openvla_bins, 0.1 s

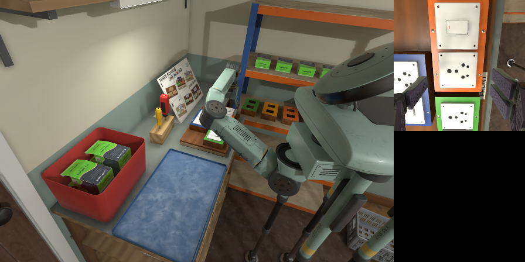R 172 -123 1276, -6 79 61, 94 25 -23, 96. Base. Camera 788, 6 -80 -60

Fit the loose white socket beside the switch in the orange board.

132 125 115 128 128 128 203 128 128 128
